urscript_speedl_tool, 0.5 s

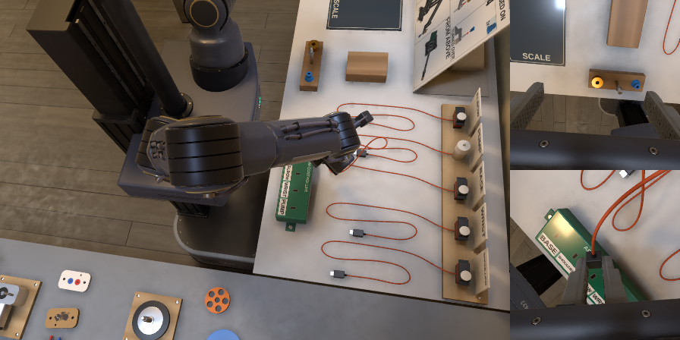R 19 895 455, -12 94 31, 62 31 -72, 15. L 107 727 853, 0 100 0, -17 0 -98, 110. Base. Camera 1009, -14 89 43, 99 15 0

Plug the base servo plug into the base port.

speedl(in_tool([0.002, -0.103, 0.066, 0.05, 0.66, -0.87]), a=5) # right
rq_move(255) # right
speedl(in_tool([0.000, 0.000, 0.000, 0.00, 0.00, 0.00]), a=5) # left
rq_move(0) # left
set_base([0.000, 0.000, 0.000])
